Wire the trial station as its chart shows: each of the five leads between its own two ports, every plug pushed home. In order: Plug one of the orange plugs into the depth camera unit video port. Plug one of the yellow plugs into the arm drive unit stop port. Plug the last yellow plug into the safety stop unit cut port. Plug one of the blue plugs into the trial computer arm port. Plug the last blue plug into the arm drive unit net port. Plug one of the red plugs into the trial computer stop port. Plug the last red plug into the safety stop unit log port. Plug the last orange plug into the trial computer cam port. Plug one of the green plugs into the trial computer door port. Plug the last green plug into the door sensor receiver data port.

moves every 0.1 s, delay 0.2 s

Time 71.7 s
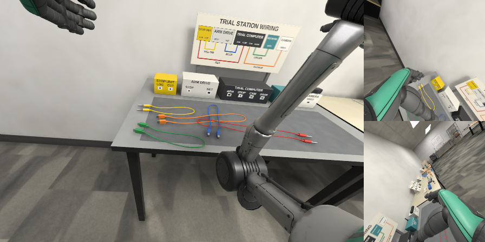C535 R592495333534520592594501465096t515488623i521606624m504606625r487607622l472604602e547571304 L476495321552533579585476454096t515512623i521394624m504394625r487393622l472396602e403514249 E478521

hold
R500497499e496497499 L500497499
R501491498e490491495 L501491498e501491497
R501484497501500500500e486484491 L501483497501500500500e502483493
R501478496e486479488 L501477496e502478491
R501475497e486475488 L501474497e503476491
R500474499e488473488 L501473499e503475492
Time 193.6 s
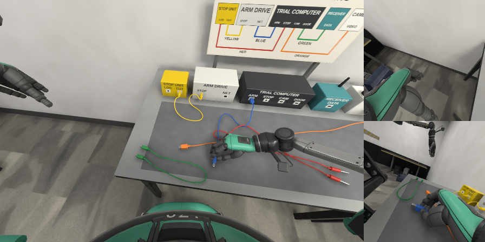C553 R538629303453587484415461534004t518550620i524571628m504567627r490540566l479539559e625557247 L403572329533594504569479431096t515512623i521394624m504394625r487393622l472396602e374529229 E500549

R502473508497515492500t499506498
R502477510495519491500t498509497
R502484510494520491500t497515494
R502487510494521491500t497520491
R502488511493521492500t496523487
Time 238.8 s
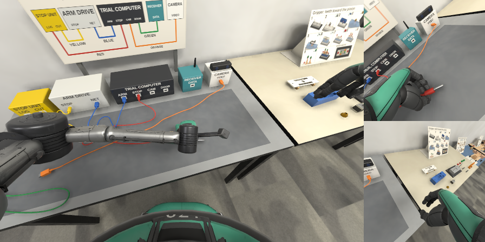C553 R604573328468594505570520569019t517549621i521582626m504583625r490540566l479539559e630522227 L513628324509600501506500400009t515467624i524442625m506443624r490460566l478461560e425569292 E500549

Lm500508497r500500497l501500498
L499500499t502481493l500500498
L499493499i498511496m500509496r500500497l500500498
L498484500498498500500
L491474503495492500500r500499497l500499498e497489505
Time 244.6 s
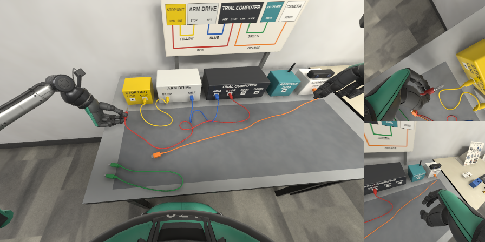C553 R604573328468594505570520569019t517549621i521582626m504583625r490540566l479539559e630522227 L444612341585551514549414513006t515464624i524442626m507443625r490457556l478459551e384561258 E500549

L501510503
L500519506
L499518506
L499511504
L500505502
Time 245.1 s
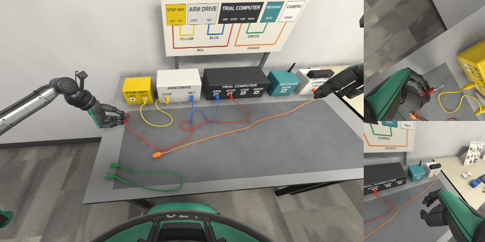C553 R604573329468594505570520569019t517549621i521582626m504583625r490540566l479539559e630522227 L444616343585550514549414513006t515464624i524442626m507443625r490457556l478459551e386563259 E500549

L501501500500500500500
hold
hold
hold
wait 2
L499499500
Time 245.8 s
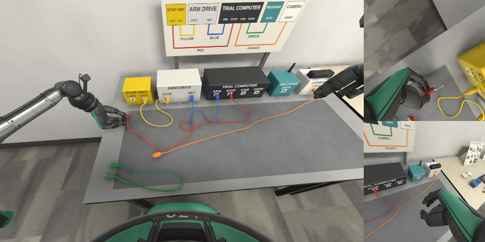C553 R604573328468594505570520569019t517549621i521582626m504583625r490540566l479539559e630522227 L444619344585550514549414513006t515464624i524442626m507443625r490457556l478459551e387564260 E500549

hold
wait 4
L500500506
L499501512499500500500
L499502517498500500500
L499502520
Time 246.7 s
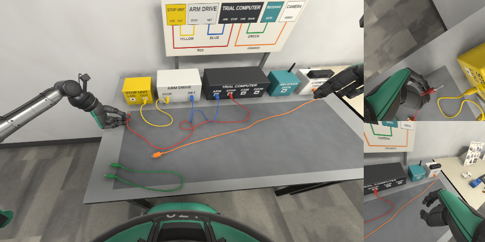C553 R604573329468594505570520569019t517549621i521582626m504583625r490540566l479539559e630522227 L444619345585550514549414513006t515464624i524442626m507443625r490457556l478459551e387564260 E500549

L499502521499500500500
L499502521499499500500
L499502518499499500500
L499502515
L499501511499500500500
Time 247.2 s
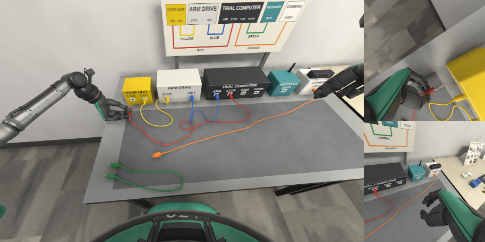C553 R604573328468594505570520569019t517549621i521582626m504583625r490540566l479539559e630522227 L443620355585550513548414515006t515464624i524442626m507443625r490457556l478459551e394567269 E500549

L499500507
L500500506
L500500507
L499500506
L500500505
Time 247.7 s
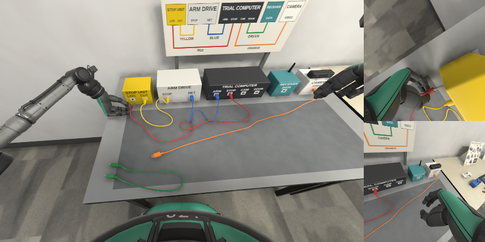C553 R604573328468594505570520569019t517549621i521582626m504583625r490540566l479539559e630522227 L443620361586550512548414517006t515464624i524442626m507443625r490457556l478459551e399568275 E500549

L500499504
L499499503
L499500502
hold
hold
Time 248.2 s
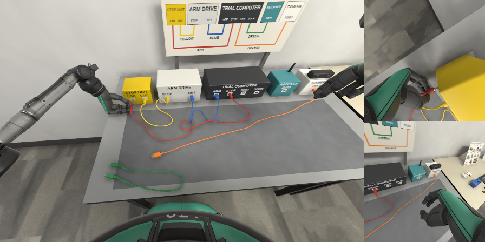C553 R604573328468594505570520569019t517549621i521582626m504583625r490540566l479539559e630522227 L443620364586550512548414517006t515464624i524443626m507443625r490457556l478459551e401568277 E500549

hold
hold
L500500503
L500500507
L500500509
L499499508
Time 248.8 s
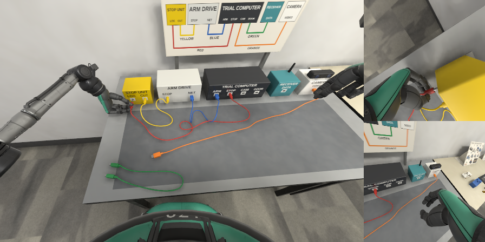C553 R604573329468594505570520569019t517549621i521582626m504583625r490540566l479539559e630522227 L443620364586550512548414517006t514464624i524443626m507443625r490457556l478459551e401568278 E500549

L499498508
L499499508
hold
hold
L500499501
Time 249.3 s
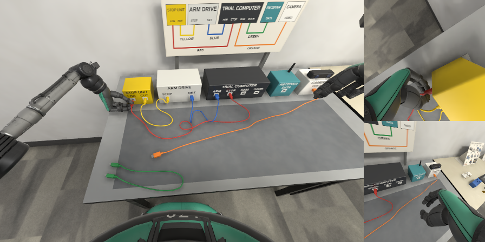C553 R604573329468594505570520569019t517549621i521582626m504583625r490540566l479539559e630522227 L442621367586550511548414517006t513464624i524443625m507443625r490457556l478459551e404567281 E500549

L500499499t503487495i499506497m499506497r500501502l500501501
L500499498t502497499i499499499m499498499r500502506l501502506
L500500498t501505500i500494500m500494500r500501506l501502505
L501500495t501506500i500494500m500493500r500502508
L502501493t501506501r500501505l500500502
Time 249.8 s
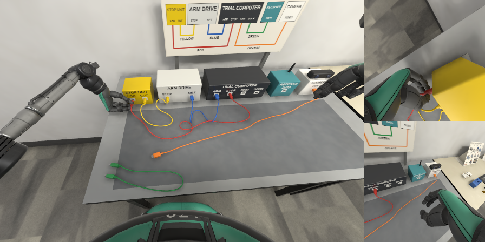C553 R604573328468594505570520569019t517549621i521582626m504583625r490540566l479539559e630522227 L443620367585550512548414517008t514465624i524442625m506442625r490458558l478460553e403567280 E500549

L502500494r500501503
L501500496t500501500r500500501l500500502
L500500497t500499500
Lm500501500l500500502
L500499500
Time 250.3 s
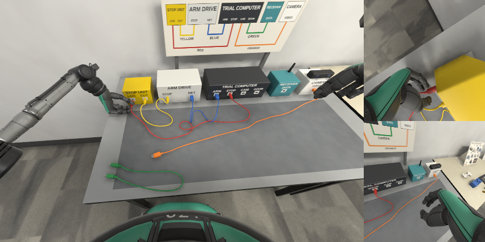C553 R604573329468594505570520569019t517549621i521582626m504583625r490540566l479539559e630522227 L443621364585550512548414517021t515471625i524436625m506436625r490460566l478461558e402568278 E500549

hold
Lt500497500i500502500m500502500
Lt500495500i500504500m500504500l501500500
Lt500495500i500504500
Lt500495500i500505500m500504500
Lt500495500i500505500m500504500
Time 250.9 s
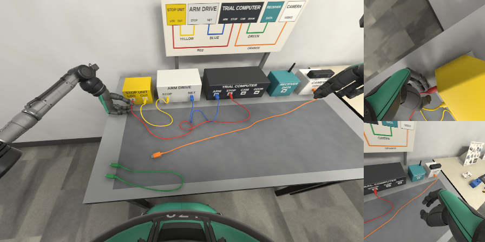C553 R604573328468594505570520569019t517549621i521582626m504583625r490540566l479539559e630522227 L443621364585550512548414517013t515467625i524438625m506439625r490460566l479461559e401568277 E500549

Lt500495500i500505500m500505500
Lt500500499i500502500m500505500
Li499500500m500506500
Lm500506499
Lm500507499
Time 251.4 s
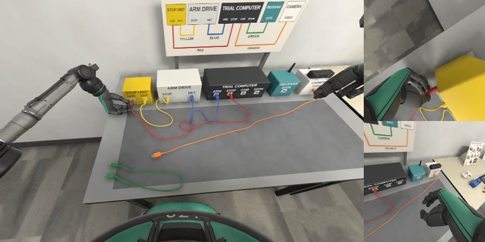C553 R604573329468594505570520569019t517549621i521582626m504583625r490540566l479539559e630522227 L443621364585550512548414517007t515465625i524443626m506443626r490460566l479461559e401568277 E500549

Lt501500500m500507499
Li500501500m500503499
Lt501486496i499508497m499508495r500500499l500500499
Lt503473489i498515494m498514491r500500497l500500497
Lt505465482i497518492m498519488
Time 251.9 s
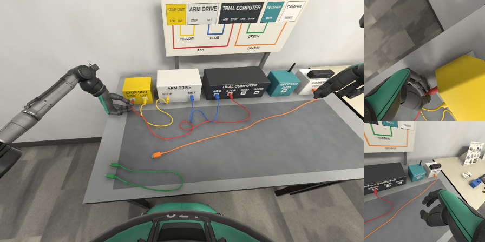C553 R604573329468594505570520569019t517549621i521582626m504583625r490540566l479539559e630522227 L443621364585551512548414517006t515466624i523443626m507447627r490460566l479461559e401568277 E500549

L500499502r500500497l501500497
L500499503t505467483r500500497l501499498
L500499505l501499498
L500499507t505467483m499517490r500500497l500500498
L500498509l500500498
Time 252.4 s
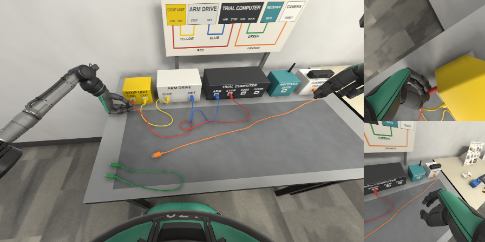C553 R604573329468594505570520569019t517549621i521582626m504583625r490540566l479539559e631522227 L443621364585551512548414517000t514462623i528445625m505450625r490460561l479460555e402568278 E500549

L500498511r500499497l500500498
L499498513
L499498513t506467483m499517489l500499498
L500499509i492518492r499499499
hold
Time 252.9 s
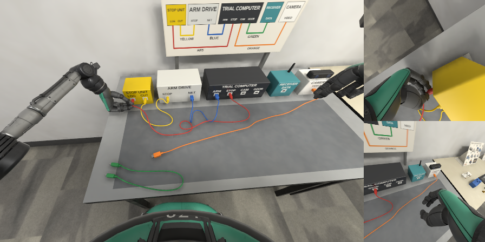C553 R604573329468594505570520569019t517549621i521582626m504583625r490540566l479539559e630522228 L443621367586551511548414517000t513462623i528445625m506450625r490459558l479460552e404567281 E500549

hold
L501498502i491517493r500499499l500499500
L501498499
L501498497
L502498497
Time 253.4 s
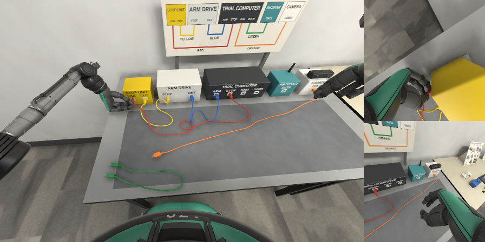C553 R604573329468594505570520569019t517549621i521582626m504583625r490540566l479539559e630522227 L443621367585551512549414517000t514462623i530446625m505450625r490458557l478458551e405567281 E500549

hold
L501499498
hold
hold
hold
Lt504470485i490516493m499513492
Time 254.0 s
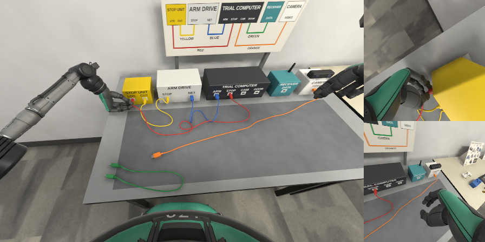C553 R604573328468594505570520569019t517549621i521582626m504583625r490540566l479539559e630522227 L443620366585550512548414517000t515461623i530445626m505452624r490458556l478458551e403568279 E500549

Lt502484494i492507496m500502497r500501502l500500502
Lt500502500i495495500m501489501r500502507l501503505
Lt500509501i498492500m500485501r500502509l501503507
Lt499511501i499493499m500485501
Li498495499r500499503l500500504
Lt500503501i499499500m500498501r500500501
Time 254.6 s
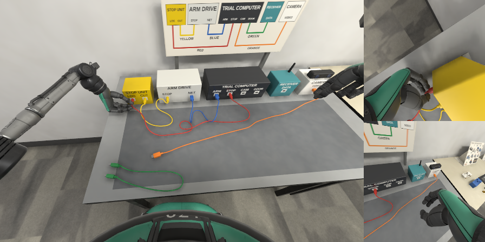C553 R604573329468594505570520569019t517549621i521582626m504583625r490540566l479539559e630522227 L443620366585550512548414517011t515466624i525438626m506440625r490460564l479461557e403568279 E500549

Lm500501500
Lt500499500
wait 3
R486505504500495499500t499484503i503488500m502488500 L495496498
R471512508501489498500t498474504 L490492495
R457518512502485497500t498477503 L484488489500500501500
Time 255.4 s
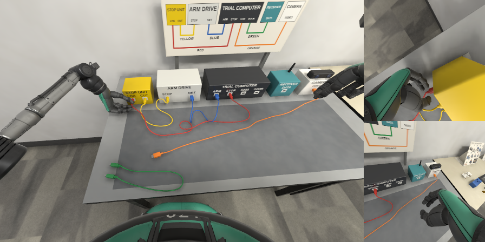C553 R604573328468594505570520569019t517549621i521582626m504583625r490540566l479539559e630522227 L443620366585550512548414517020t515471624i524436626m506436625r490460566l478461560e403568279 E500549

R448521513502482497500 L480483484500502502500
R443521510502481497500m500499500 L476474478500506506500e476483484
R442521506502481497500 L475466475501511512500
R443520499502482498500 L476462475502517517500
R443519492502484498500 L478462478504521520500
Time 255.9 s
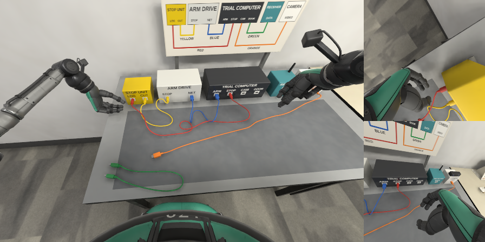C553 R581582334472596499549516586033t514523625i524571626m506571625r490540566l479539559e631533241 L434612359583554509553416514020t515471624i524436626m506436625r490460566l479461560e395563273 E500549

R443518488503484498500 L478463479508522521500
R442518487503484499500e487524526 L478465478510522520500
R442518486503485499500 L478466477512522518500
R442517486503485499500 L477467478515523516500
R443518485502485499500 L476467477516523514500
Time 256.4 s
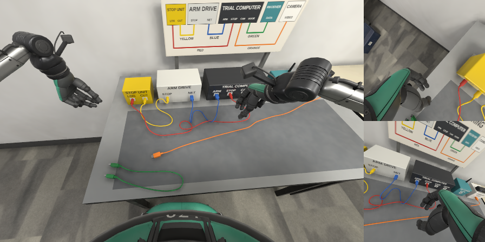C553 R550593330477597494520510597033t514523625i524570626m506571625r490540566l479539559e625548256 L420594346559581492579441482020t515471624i524436626m506436625r490460566l479461560e384551264 E500549

R443517486503485499500 L477466476516522512500
R443518486503485499500 L480469477514518508500
R444518485503485499500e467523524 L482473481511514505500
R448519485503486500500e468520520 L487482488507509502500
R452520485502488500500e469520515 L492490493504505501500
